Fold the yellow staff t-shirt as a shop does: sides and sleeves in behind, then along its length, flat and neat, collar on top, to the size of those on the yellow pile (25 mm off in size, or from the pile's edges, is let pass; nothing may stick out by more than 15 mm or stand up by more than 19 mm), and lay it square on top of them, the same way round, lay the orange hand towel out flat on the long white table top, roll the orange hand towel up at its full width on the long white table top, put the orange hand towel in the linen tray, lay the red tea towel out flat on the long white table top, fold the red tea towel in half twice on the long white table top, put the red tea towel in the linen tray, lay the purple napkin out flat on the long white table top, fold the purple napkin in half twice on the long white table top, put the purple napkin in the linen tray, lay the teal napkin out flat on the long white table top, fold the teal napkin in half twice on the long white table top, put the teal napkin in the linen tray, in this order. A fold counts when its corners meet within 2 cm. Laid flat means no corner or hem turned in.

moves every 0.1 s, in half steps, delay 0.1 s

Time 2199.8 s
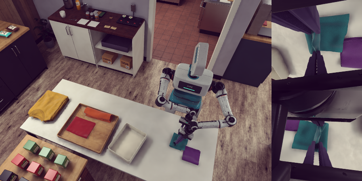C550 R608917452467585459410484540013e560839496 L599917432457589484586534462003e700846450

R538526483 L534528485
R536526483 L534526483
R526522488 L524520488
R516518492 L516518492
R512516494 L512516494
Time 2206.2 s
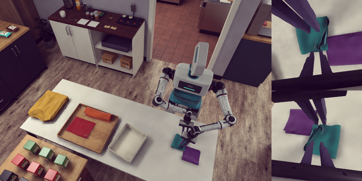C550 R613920446490584447406508532013e549841500 L608915426472596497588525460000e698843449

R442512505504494518500 L488504500514500518500
R464516503 L492518502
R490522500500500504500e502504498 L498530502502500504500
R500524498 L498536502e496512502
R502522498500500500500 L500536500
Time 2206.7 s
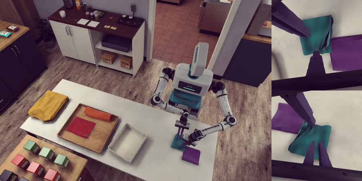C550 R605925447484583447404500529013e548841501 L606921427464593504586535462000e699848450

R500522498 L500536500
R500522500 L502536502
R502512500 L506522496
R500504500 L514508494
L518500492
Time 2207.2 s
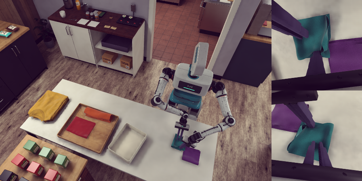C550 R605929447484584447404500529013e548844501 L608928426464593503586535462000e699850451

L518500494
L518500494
L518500494
L518500494
L518500494
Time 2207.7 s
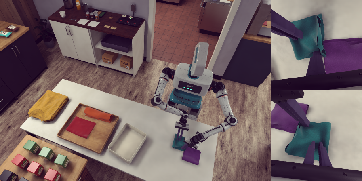C550 R605929447484584447404500529013e548844501 L612928424464593503586535462000e703850452

L510502496
L504504498
hold
L502504498
hold
L502506498
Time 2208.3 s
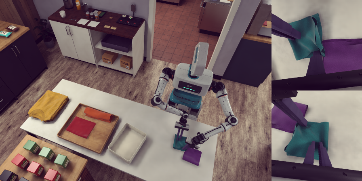C550 R605929447484584447404500529013e548844501 L614928424463593503586535462000e704850452

hold
hold
hold
L502502500
L502490500
L502476500
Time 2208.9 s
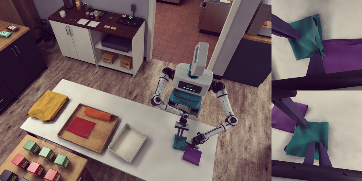C550 R605930447484584447404500529013e548844501 L614928424464593504586535462000e705850452

L500466500
L500464502498500498526
L498472504492500488500
L494480504486500480540
L492482506482498476540e458470485
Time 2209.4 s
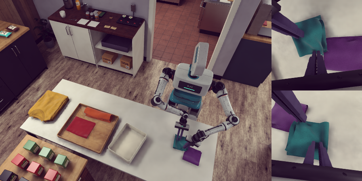C550 R605929447484584447404500529013e548844501 L614920424471596498588526460025e703845450

L494480504482498474540
L494480504482498474534
L494482504482498476500
L496486502488500486500
hold
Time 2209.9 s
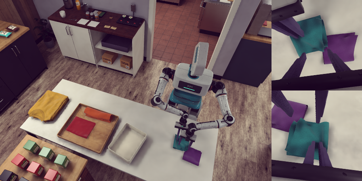C550 R605929447484584447404500529013e548844501 L612914425491598482591501459077e691839448

L502500498
hold
hold
L516508494500500500483
L534514487500500500466
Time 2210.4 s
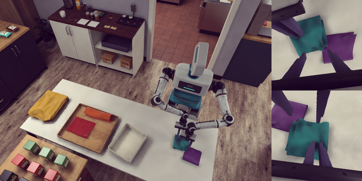C550 R605929447484584447404500529013e548844501 L613915425491598481591501459077e692839448

L542516485
L540516485500500500460
L538516485500500500460
L538518485500500500460
L538516485500500500473
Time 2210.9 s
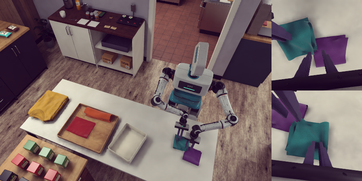C550 R605929447484584447404500529013e548844501 L624919420491598481591501459017e702840449

L536516485
L522520492
L508526496
L500530498
L500528500
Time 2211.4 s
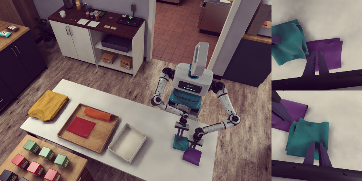C550 R605929447484584447404500529013e548844501 L629926418491598481591501459010e705843450

L500520502
L500514500
L500510500
L500508500
L502508498
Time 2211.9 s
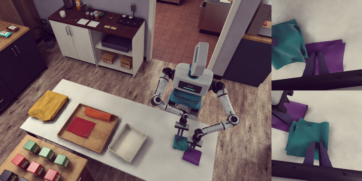C550 R605929447484584447404500529013e548844501 L629929418491598481591501459010e704845451

L502506494
L504506492
L504508492
L504508492
L506508492
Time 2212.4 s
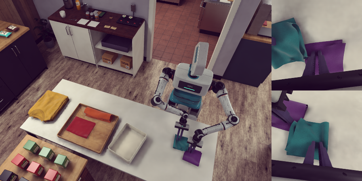C550 R605929447484584447404500529013e548844501 L629929417491598481591501459010e704845451

L506508492
L506508492
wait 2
L504508498
hold
L504504498
L502488500
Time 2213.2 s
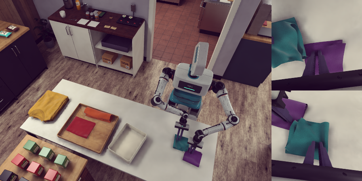C550 R605929447484584447404500529013e548844501 L630929416491598481591501459010e704845451

L500470500e502480494
L498456500
R500500500 L496458504500500498511
L478472510502498498500
L458488517502498498522
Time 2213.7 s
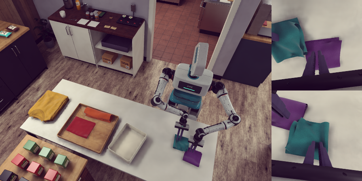C550 R605929446484584447404500529013e548844501 L629921416492598481591500460010e704840449

L448498519502498498500
L448498521502498496530
L448496521
L448496519500498498511
L448496519500496498500
